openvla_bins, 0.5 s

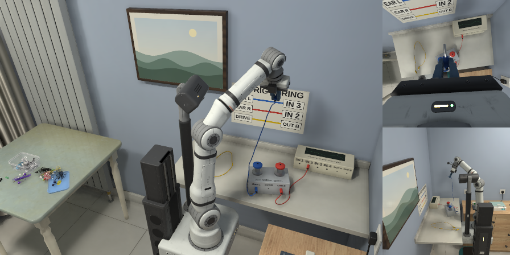R 361 -129 1350, 26 56 78, 87 21 -44, 13. Base. Camera 1144, -6 -85 -53

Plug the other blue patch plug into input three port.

144 136 136 116 122 133 0 128 128 128
